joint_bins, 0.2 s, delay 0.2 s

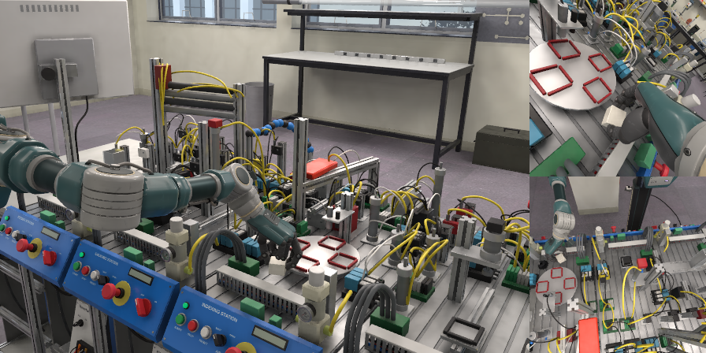R joints 78 95 -90 100 -129 67 -94, 434 -587 893, 7 3 -100, 39 -92 0, 32, tips 15 22 124, 23 69 125, 6 70 125, -10 40 59, -21 40 53. Torso joints 655. Camera -417 -1168 1469, 76 56 -34, 59 -80 1

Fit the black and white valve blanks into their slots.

131 112 133 110 128 150 144 47 128 128 128 128 128 128 128 128 128 128 128 128 128 128 128 128
